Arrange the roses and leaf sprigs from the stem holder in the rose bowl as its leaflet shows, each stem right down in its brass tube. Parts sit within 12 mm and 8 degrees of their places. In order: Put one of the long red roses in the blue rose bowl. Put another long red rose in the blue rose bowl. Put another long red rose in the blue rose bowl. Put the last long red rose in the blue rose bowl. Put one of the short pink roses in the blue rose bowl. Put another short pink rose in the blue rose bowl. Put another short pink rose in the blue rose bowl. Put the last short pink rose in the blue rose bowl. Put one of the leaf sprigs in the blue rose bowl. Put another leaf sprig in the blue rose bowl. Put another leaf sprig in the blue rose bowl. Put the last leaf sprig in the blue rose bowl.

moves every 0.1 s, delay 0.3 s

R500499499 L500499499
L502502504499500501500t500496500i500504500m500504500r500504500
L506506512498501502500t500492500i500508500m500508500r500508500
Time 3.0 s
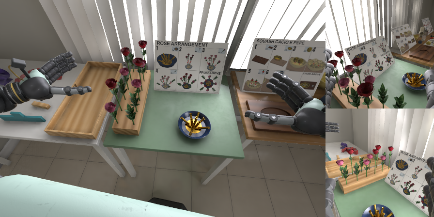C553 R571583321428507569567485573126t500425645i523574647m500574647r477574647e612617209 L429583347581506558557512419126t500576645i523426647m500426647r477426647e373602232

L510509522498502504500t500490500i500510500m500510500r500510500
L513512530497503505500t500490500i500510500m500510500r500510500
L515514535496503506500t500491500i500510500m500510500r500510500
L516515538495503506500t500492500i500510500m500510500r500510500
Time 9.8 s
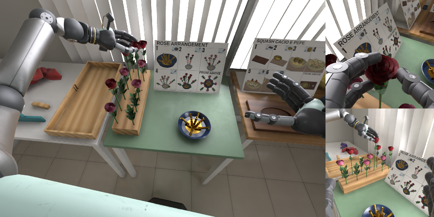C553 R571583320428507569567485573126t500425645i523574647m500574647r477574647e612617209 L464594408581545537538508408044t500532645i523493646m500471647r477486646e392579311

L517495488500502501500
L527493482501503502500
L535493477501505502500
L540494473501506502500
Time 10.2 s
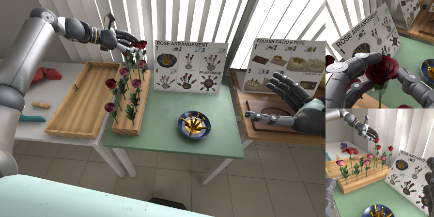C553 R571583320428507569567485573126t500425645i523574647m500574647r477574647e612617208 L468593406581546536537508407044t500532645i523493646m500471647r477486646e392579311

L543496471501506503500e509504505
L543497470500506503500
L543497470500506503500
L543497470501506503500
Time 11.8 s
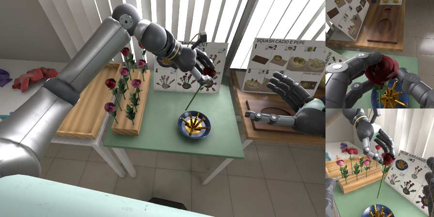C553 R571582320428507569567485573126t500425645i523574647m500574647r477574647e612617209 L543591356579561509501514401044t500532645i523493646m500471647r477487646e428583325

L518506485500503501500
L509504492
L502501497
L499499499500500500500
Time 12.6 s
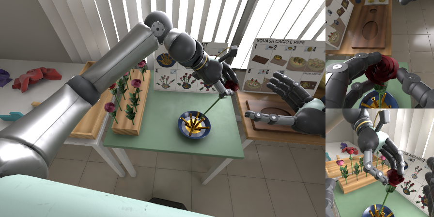C553 R571582320428507569567485573126t500425645i523574647m500574647r477574647e612617209 L557595347577563504494514401044t500532645i523493646m500471647r477487646e439584326

L497499499
hold
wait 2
L498500500500500499500
L496500500500500497500
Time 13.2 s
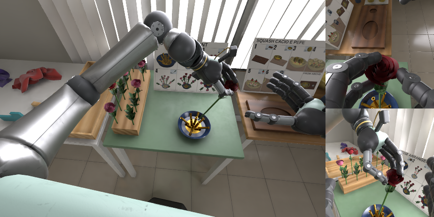C553 R571582320428507569567485573126t500425645i523574647m500574647r477574647e612617209 L556595347577563504494514401044t500532645i523493646m500471647r477487646e439584326

L495501500500500496500
L495503500500500497500
L496504501500500497500
L496504501
L497504500500500498500
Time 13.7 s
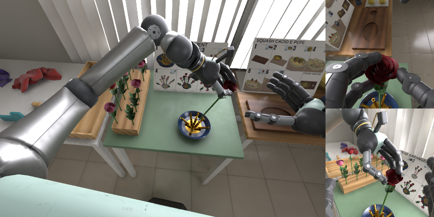C553 R571582320428507569567485573126t500425645i523574647m500574647r477574647e612617209 L555596347579561504494514401044t500532645i523493646m500471647r477487646e436586325

L498505499
L498505499
L499504499
L499505499
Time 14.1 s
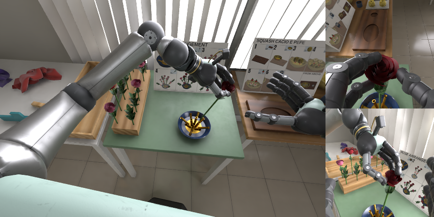C553 R571582320428507569567485573126t500425645i523574647m500574647r477574647e612617209 L554598348581558503494514401044t500532645i523493646m500471647r477487646e434589323

L498505500
L498505500e498499500
L498504499
L497504500500500500500
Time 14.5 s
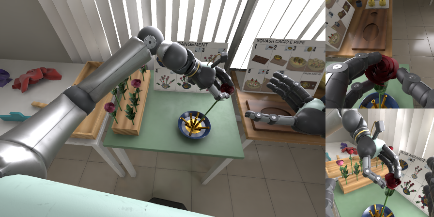C553 R571582320428507569567485573126t500425645i523574647m500574647r477574647e612617209 L554601348582558503494514401044t500532645i523493646m500471647r477487646e433591322

L497505500
L497505500
L497505499
L497504499
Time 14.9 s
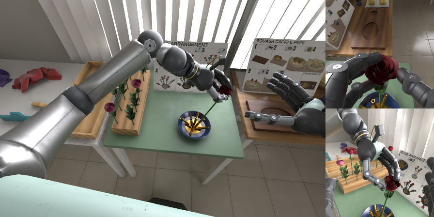C553 R571583320428507569567485573126t500425645i523574647m500574647r477574647e612617209 L554603349581558503494513401044t500532645i523493646m500471647r477487646e432592322

L498504499
L498505500
L498505500
L497504499
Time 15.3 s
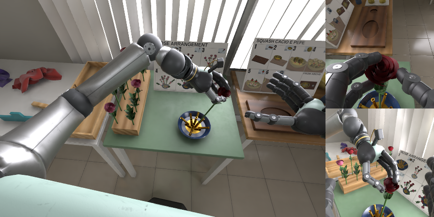C553 R571583320428507569567485573126t500425645i523574647m500574647r477574647e612617209 L553606349581558503494514401044t500532645i523493646m500471647r477487646e432593321

L497504499
L498504499
L498505500
L498505500
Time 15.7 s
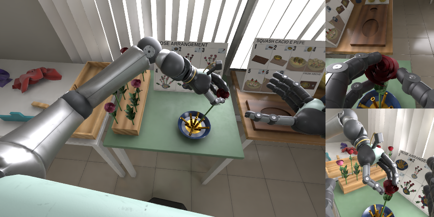C553 R571583320428507569567485573126t500425645i523574647m500574647r477574647e612617209 L553608349581558503494513401044t500532645i523493646m500471647r477487646e431594320

L498504500
L497504499
L497505499
L498505499
